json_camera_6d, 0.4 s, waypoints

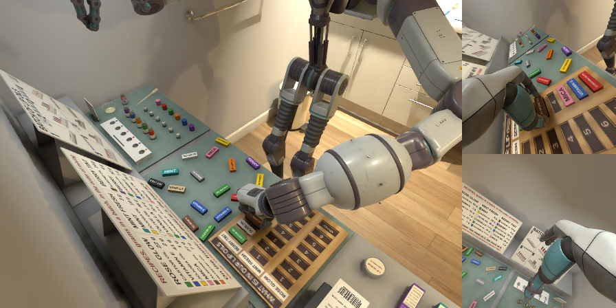R -266 -336 673, 4 70 71, -71 53 -47, 119, tips 21 -13 152, 30 130 154, 6 130 155. L 69 186 836, 4 70 71, 68 50 -53, 33, tips 22 -21 153, 21 -94 154, 9 -56 79. Camera 782, -4 -70 -71
{"right": {"position": [-0.266, -0.336, 0.673], "rotation": [0.704, 0.486, -0.518, -0.709, 0.527, -0.469], "gripper": 0.119, "thumb": [0.021, -0.013, 0.152], "index": [0.030, 0.130, 0.154], "middle": [0.006, 0.130, 0.155]}, "left": {"position": [0.069, 0.186, 0.836], "rotation": [0.729, -0.510, 0.456, 0.683, 0.501, -0.532], "gripper": 0.033, "thumb": [0.022, -0.021, 0.153], "index": [0.021, -0.094, 0.154], "middle": [0.009, -0.056, 0.079]}}

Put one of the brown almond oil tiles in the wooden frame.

{"right": {"position": [-0.267, -0.336, 0.673], "rotation": [0.704, 0.486, -0.518, -0.709, 0.527, -0.469], "gripper": 0.119, "thumb": [0.021, -0.013, 0.152], "index": [0.030, 0.130, 0.154], "middle": [0.006, 0.130, 0.155]}, "left": {"position": [0.069, 0.189, 0.839], "rotation": [0.730, -0.509, 0.456, 0.682, 0.501, -0.533], "gripper": 0.018, "thumb": [0.023, -0.036, 0.151], "index": [0.024, -0.080, 0.152], "middle": [0.009, -0.056, 0.078]}}
